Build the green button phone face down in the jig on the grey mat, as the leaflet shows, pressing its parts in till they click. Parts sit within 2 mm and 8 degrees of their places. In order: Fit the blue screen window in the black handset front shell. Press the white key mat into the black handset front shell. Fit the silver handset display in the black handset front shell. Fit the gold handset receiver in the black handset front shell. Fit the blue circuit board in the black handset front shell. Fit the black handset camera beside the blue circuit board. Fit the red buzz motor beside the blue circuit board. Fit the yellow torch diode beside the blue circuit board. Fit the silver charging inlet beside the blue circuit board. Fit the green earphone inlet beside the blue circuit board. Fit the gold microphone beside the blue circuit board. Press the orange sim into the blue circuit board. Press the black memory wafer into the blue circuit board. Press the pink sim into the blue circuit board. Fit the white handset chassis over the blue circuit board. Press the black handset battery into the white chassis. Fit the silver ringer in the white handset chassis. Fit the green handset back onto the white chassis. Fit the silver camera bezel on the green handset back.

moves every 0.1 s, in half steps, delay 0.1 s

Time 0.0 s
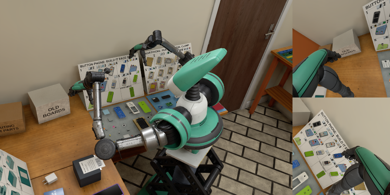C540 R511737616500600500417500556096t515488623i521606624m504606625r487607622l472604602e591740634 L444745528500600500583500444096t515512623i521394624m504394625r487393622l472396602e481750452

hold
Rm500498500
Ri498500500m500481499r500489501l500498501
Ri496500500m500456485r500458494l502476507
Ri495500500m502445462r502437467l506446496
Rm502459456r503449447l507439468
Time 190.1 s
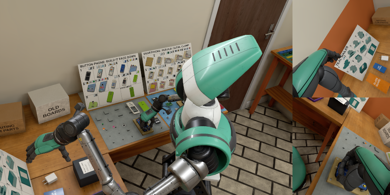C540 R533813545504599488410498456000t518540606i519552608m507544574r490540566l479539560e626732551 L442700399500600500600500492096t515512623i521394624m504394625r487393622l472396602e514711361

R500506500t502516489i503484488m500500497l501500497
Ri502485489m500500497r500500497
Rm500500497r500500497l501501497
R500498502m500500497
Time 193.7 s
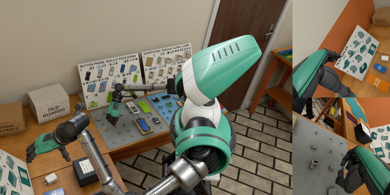C540 R479809549480598496508498400003t517534606i518560608m506544574r490540566l479539560e560741563 L442700399500600500600500492096t515512623i521394624m504394625r487393622l472396602e514711361

R443504506499464510500
R450506504499464510500
R458508503499466508500
R472514504500472506500
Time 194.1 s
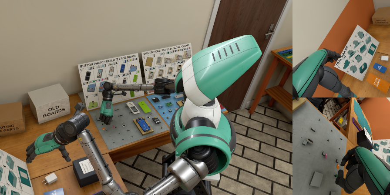C540 R467810550475596489534498406003t517534606i518560608m506544574r490540566l479539560e541737556 L441700399500600500600500492096t515512623i521394624m504394625r487393622l472396602e514711361

R484516503500480506500
R494512502
hold
hold
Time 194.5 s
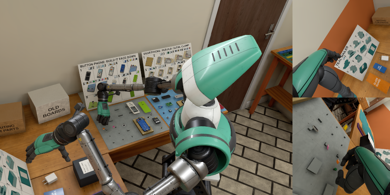C540 R464813550473595485545498411003t517534606i518560608m506544574r490540566l479539560e534734552 L441701399500600500600500492096t515512623i521394624m504394625r487393622l472396602e514711361

hold
hold
Re500494506
Re497488512
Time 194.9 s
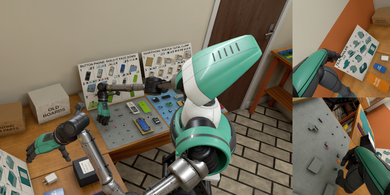C540 R464813550473595485545499411003t517534606i518560608m506544574r490540566l479539560e534734552 L442700399500600500600500492096t515512623i521394624m504394625r487393622l472396602e514711361

Re497484516
Re497484514
Re495482514
Re493482512
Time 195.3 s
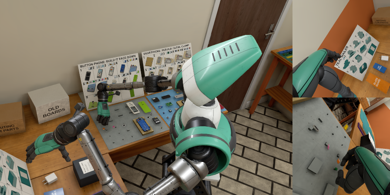C540 R464813550473595485545499411003t517534606i518560608m506544574r490540566l479539560e533730555 L442700399500600500600500492096t515512623i521394624m504394625r487393622l472396602e514711361

Re493482512
R500498500e493482510
Re491482507
R500498500e490482505
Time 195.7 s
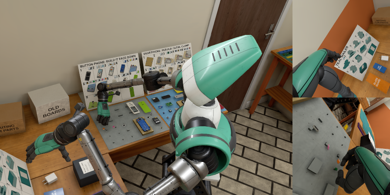C540 R464813550473595485545499411003t517534606i518560608m506544574r490540566l479539560e532727557 L441700399500600500600500492096t515512623i521394624m504394625r487393622l472396602e514711361

Re490482505
Re490482503
hold
Re488484499
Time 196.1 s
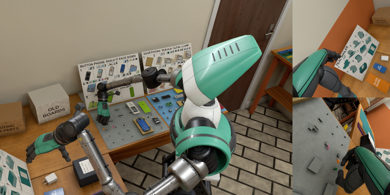C540 R464813550473595485545499411003t517534606i518560608m506544574r490540566l479539560e530723557 L442700399500600500600500492096t515512623i521394624m504394625r487393622l472396602e514711361

Re486480499
hold
Re488484497
R500500500e484482495
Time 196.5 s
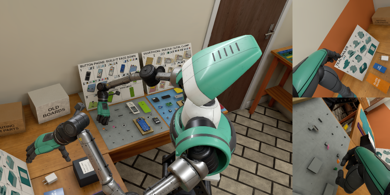C540 R464813550473595485545499411003t517534606i518560608m506544574r490540566l479539560e528720557 L441701399500600500600500492096t515512623i521394624m504394625r487393622l472396602e514711361

Re484482493
Re487486491
R500498500500502500500
R500498500500508500500
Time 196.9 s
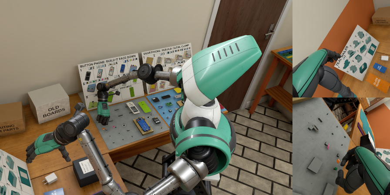C540 R464813550473595485545499411003t517534606i518560608m506544574r490540566l479539560e525717556 L442700399500600500600500492096t515512623i521394624m504394625r487393622l472396602e514711361

R502500500500518498500
R502500502500528496500
R500498500500536496500e525482538
R498498500500540496500
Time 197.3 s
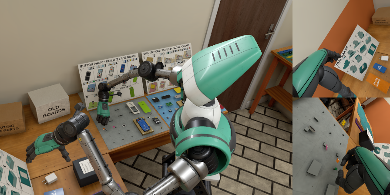C540 R464813550473596490531498405003t517534606i518560608m506544574r490540566l479539560e528713561 L442700399500600500600500492096t515512623i521394624m504394625r487393622l472396602e514711361

R498498500500540496500
R500498502500538494500
R500500502500540494500
R500500500500540496500
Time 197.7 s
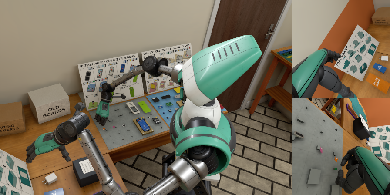C540 R464813551476597498503498400003t517534606i518560608m506544574r490540566l479539560e533710567 L442700399500600500600500492096t515512623i521394624m504394625r487393622l472396602e514711361

R500500500498540496500
R500498502498540496500e524492522
R500500502498540496500
R500500502498540496500
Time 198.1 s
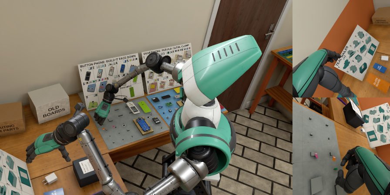C540 R464813551479598503478498403003t517534606i518560608m506544574r490540566l479539560e536708571 L442700399500600500600500492096t515512623i521394624m504394625r487393622l472396602e514711361

R500498502498538496500
R500500500496538496500
R500500500496540496500
R500500500496540496500
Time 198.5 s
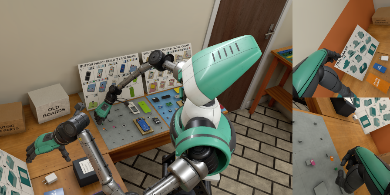C540 R464813551484599507448498415003t517534606i518560608m506544574r490540566l479539560e540705574 L442700399500600500600500492096t515512623i521394624m504394625r487393622l472396602e514711361

R500498502498540498500
R502498502498540498500
R502500502496538496500
R500500500494538498500
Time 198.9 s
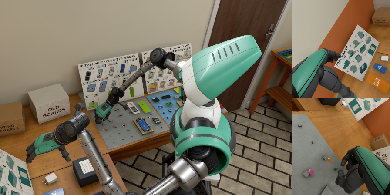C540 R464813552489599509426498433003t517534606i518560608m506544574r490540566l479539560e541703575 L442700399500600500600500492096t515512623i521394624m504394625r487393622l472396602e514711361

R500500500496540498500
R502500502496540498500
R500498502496538498500
R502500502496538498500
